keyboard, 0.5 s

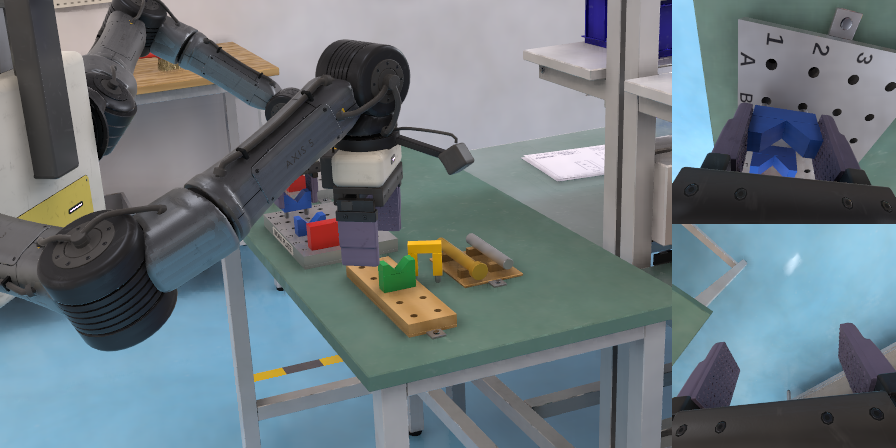R 12 394 1050, 0 100 0, -27 0 -96, 94. L -121 627 1909, 0 100 0, 94 0 34, 56. Base. Camera 699, -2 34 94, 100 7 0

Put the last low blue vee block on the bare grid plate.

L> d1 f12 w1 x12
